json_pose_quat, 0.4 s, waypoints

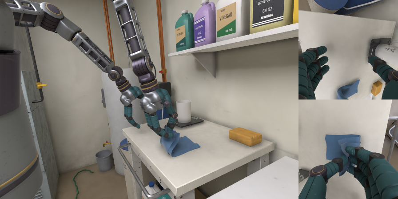R 578 -427 106, 19 -21 -96, -68 68 -28, 0, tips 0 -14 232, 37 3 233, 0 14 237, -37 3 233. L 813 -211 110, 33 -33 -88, 63 -62 47, 139, tips 0 86 232, 37 -82 235, 0 -82 235, -37 -82 235. Camera -175 -634 424, 92 35 -18, 34 -94 -9
{"right": {"position": [0.578, -0.427, 0.106], "rotation": [0.048, -0.377, 0.915, -0.136], "gripper": 0.000, "thumb": [0.000, -0.014, 0.232], "index": [0.037, 0.003, 0.233], "middle": [0.000, 0.014, 0.237], "ring": [-0.037, 0.003, 0.233]}, "left": {"position": [0.813, -0.211, 0.110], "rotation": [0.223, 0.897, 0.372, 0.091], "gripper": 0.139, "thumb": [0.000, 0.086, 0.232], "index": [0.037, -0.082, 0.235], "middle": [0.000, -0.082, 0.235], "ring": [-0.037, -0.082, 0.235]}}

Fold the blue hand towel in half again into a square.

{"right": {"position": [0.613, -0.462, 0.093], "rotation": [0.020, -0.379, 0.924, -0.052], "gripper": 0.001, "thumb": [0.000, -0.001, 0.226], "index": [0.037, 0.002, 0.232], "middle": [0.000, 0.001, 0.232], "ring": [-0.037, 0.000, 0.232]}, "left": {"rotation": [0.220, 0.899, 0.368, 0.090], "thumb": [0.000, 0.085, 0.232]}}
